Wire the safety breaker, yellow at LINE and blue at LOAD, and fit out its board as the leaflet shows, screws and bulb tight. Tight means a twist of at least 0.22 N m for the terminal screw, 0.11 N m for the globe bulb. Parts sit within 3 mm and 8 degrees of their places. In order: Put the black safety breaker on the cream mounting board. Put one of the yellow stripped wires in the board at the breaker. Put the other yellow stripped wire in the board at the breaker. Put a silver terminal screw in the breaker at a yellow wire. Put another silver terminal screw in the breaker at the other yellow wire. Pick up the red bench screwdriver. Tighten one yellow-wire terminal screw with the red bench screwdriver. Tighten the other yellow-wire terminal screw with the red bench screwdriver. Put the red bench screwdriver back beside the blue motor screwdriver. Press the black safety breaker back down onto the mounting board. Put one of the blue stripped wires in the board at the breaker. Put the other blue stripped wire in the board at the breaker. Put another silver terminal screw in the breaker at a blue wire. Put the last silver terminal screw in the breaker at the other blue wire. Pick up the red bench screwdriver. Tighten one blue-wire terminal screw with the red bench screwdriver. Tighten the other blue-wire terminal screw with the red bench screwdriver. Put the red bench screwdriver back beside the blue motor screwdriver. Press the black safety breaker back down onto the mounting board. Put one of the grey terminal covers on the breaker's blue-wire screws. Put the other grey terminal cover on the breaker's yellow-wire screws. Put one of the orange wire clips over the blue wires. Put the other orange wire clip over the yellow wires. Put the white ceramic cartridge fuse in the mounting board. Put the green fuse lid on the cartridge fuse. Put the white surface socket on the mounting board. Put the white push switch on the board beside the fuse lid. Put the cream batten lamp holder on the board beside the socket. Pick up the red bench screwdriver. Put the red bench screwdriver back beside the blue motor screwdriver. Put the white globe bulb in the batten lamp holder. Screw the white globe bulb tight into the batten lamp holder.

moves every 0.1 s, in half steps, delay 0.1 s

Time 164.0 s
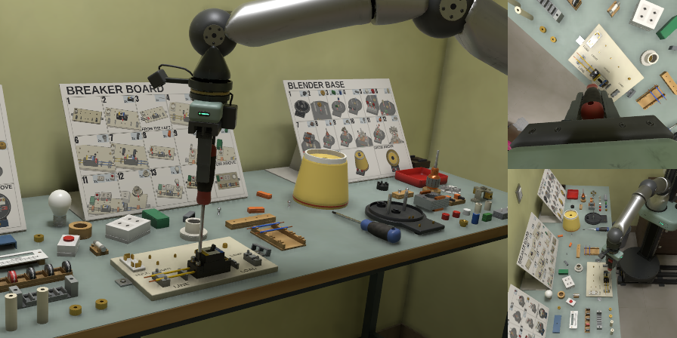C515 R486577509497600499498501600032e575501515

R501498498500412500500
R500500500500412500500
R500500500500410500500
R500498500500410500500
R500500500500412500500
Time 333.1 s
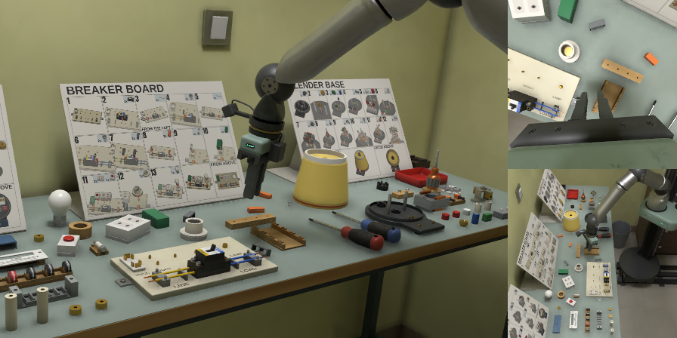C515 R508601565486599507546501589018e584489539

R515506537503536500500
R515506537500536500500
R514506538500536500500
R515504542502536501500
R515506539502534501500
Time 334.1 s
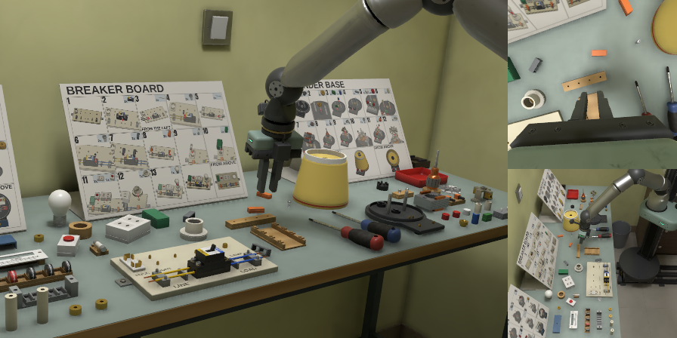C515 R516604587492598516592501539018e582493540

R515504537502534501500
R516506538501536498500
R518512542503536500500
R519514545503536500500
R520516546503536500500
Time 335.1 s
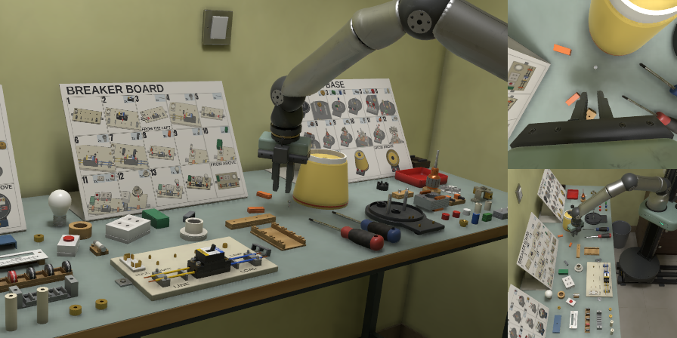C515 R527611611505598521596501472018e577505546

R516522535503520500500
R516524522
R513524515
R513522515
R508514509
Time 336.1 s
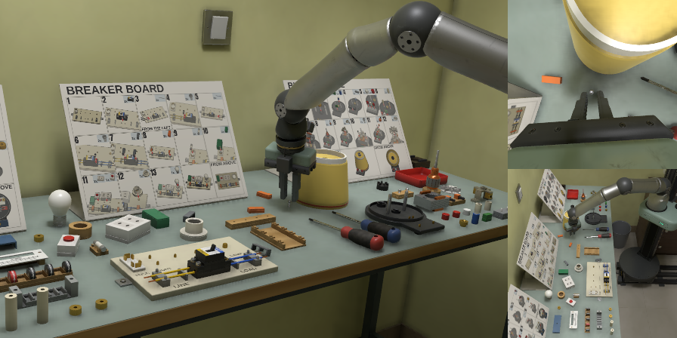C515 R532619621510597522590500457018e576512552

R499510504
R499510502
R500512500
R500512503
hold
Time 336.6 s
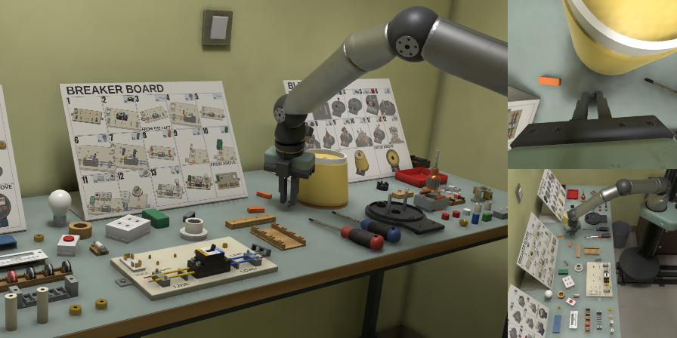C515 R532622622510597521590500457015e576515552

R500502500
hold
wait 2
R501498498
hold
hold
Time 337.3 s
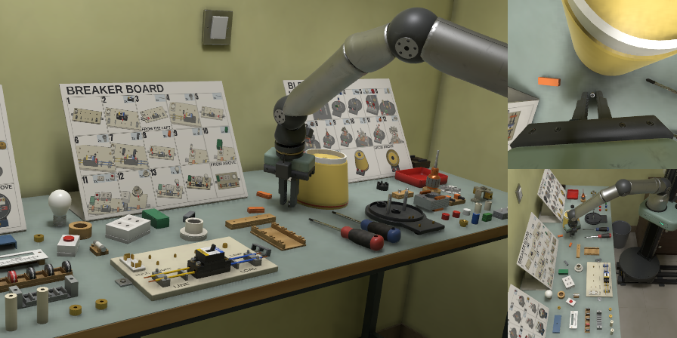C515 R532622622510597522590500457015e576515553

hold
R500500500499500502497
R500500500499500502496
R500500500500500500508
R500500500501500498497
R500500500500500500497
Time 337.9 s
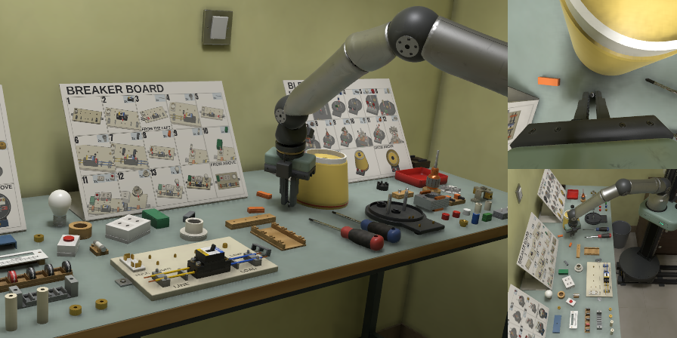C515 R532622621509597521590501457013e576515553

R500500500500500500497
R500498500500500500497
hold
R500500500
hold
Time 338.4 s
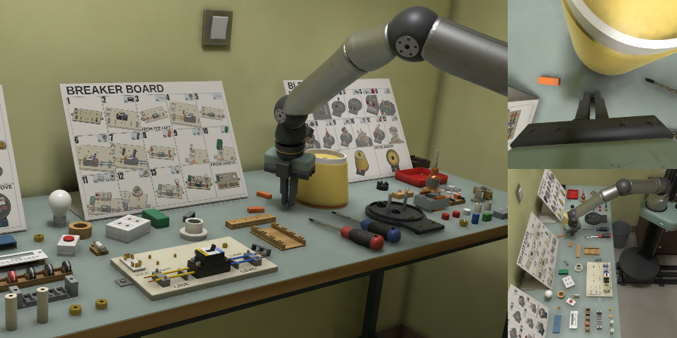C515 R532622621509597521590501457008e576515553

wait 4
R500492500
R498484499
R495478494
R494478488
R492476484
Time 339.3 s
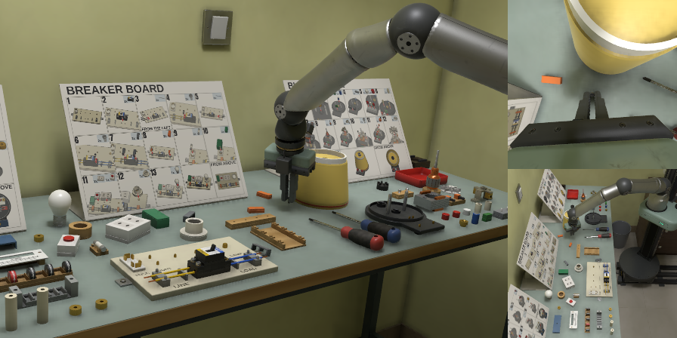C515 R532620621509597521590501457008e576513552

R491476485
R495486491
hold
hold
R490490480500484500500
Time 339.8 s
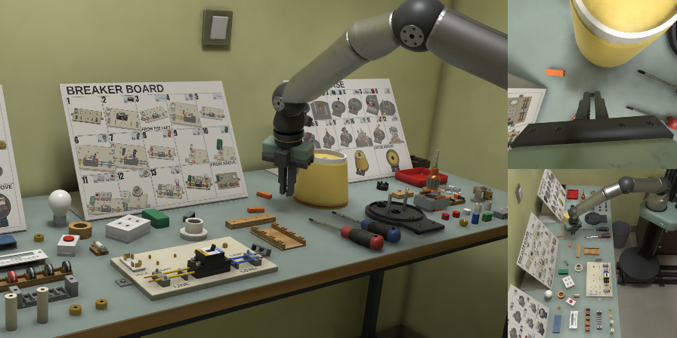C515 R530615618509597521590501457008e576510549

R481482460497468500500
R478476450497464500500
R481478453498466499500
R479480451500464500500
R477480452499464502500
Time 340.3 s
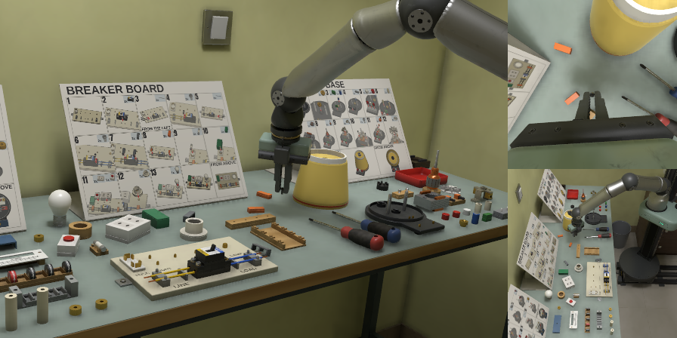C515 R526610608504598522598500481008e578503545

R478480453497466500500
R480482454497466500500
R479488456498464499500
R483494457500464500500
R483496457500464500500
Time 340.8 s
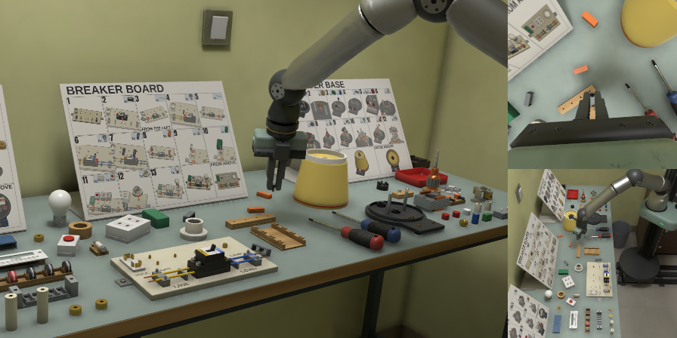C515 R520605595496598520599500516008e580496540

R487496455500464500500
R484496455500466500500
R485496453500466500500
R485496453500464500500
R484494455500464500500
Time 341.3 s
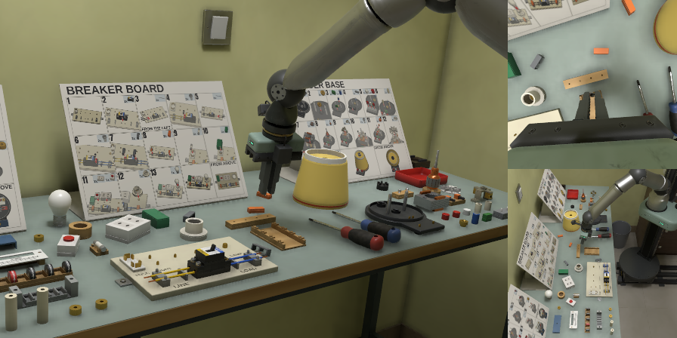C515 R516604584490598519589500545008e582491537

R483494454498464499500
R484496452498464499500
R484496455500466500500
R485494453500466500500
R487494455500464500500
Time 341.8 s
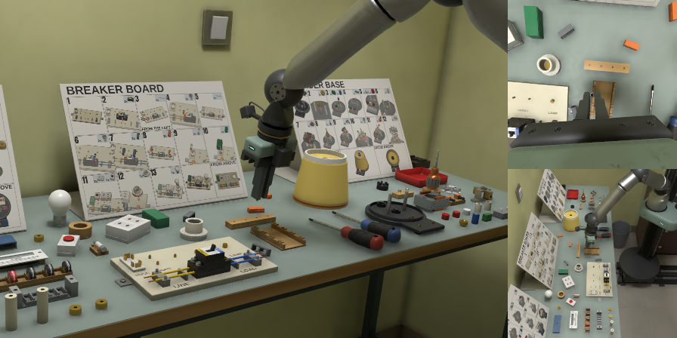C515 R511603569485598513567500575008e583489535

R487496457499464502500
R486498456499464502500
R484498455500466500500
R486500449500466500500
R487504445500466500500
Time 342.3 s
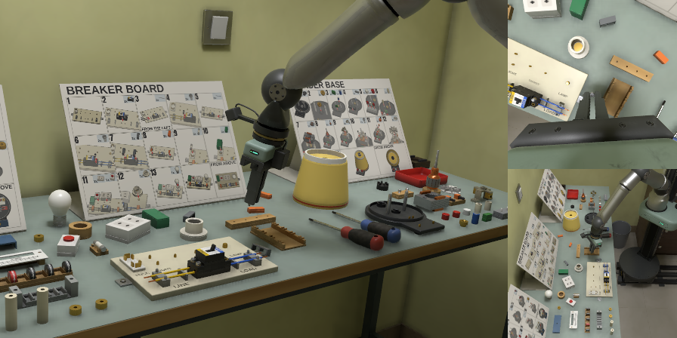C515 R507602557480598507537501593008e584487535

R488506443500466503500
R488508440500468503500
R490508441499468502500
R488510443499466502500
R489508446500466503500
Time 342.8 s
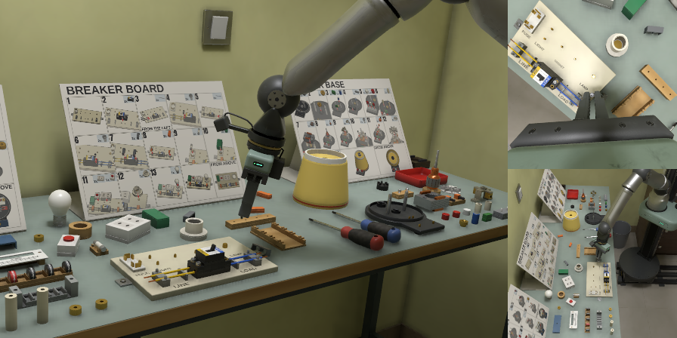C515 R504603540478598501506501600008e584488533

R490506444502466501500
R490506441500468500500
R489508446499470502500
R491510460499482502500
R492512474
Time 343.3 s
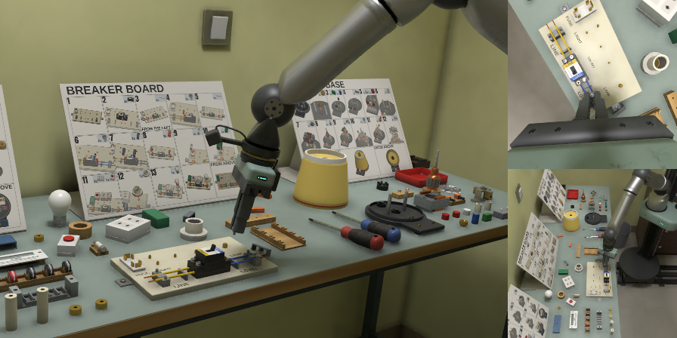C515 R501606525477597494475500597008e582490531

R493514482
R495514484
R495514484
R495512484
R496508489
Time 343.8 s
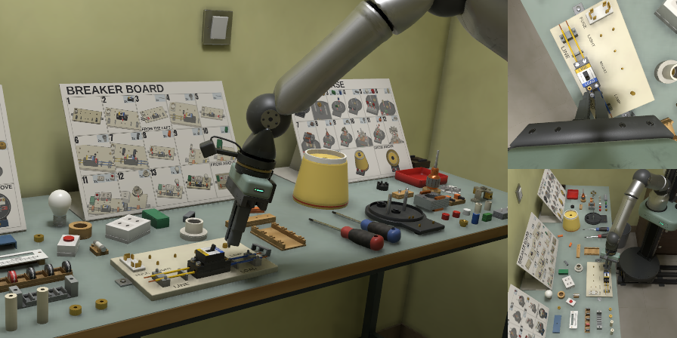C515 R500609519477597493473501596008e579493528

R498502496502498501500
hold
R500498500500500500500
R499500502
R499502502
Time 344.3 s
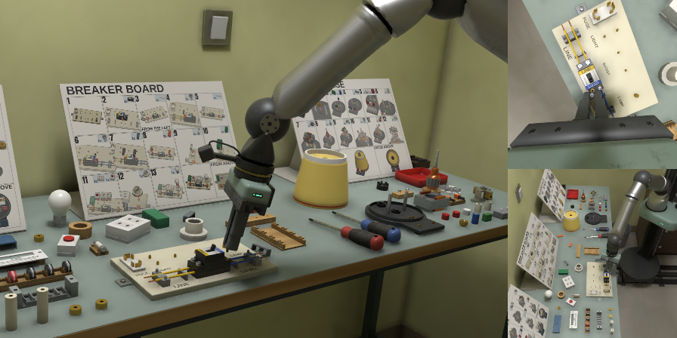C515 R499610518477597493472500596008e579494527

R498506499
R498508499
R500508500
R502506501
R502506501
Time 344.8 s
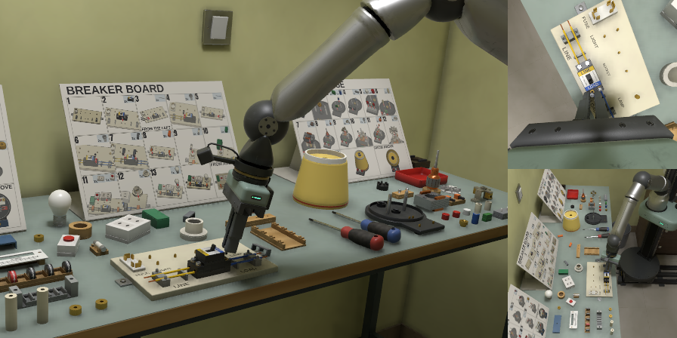C515 R499612518477597493472500596008e578495527

R500506500
R500506500
R500504500
hold
hold
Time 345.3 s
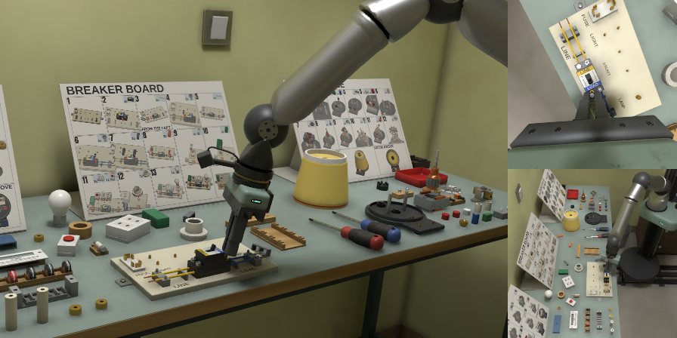C515 R499613518477597493472500596008e578496527

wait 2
R500502500
hold
R500502500
R500502500
hold
R498504499
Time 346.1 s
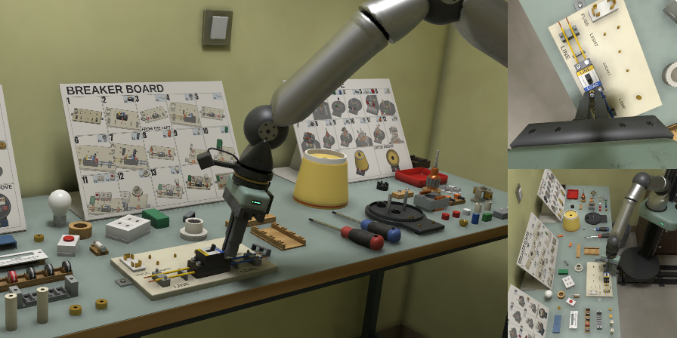C515 R499613518477597493472500596008e578496527

hold
R500504500
R500500500
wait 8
R498502499
hold
R500500500
hold
hold
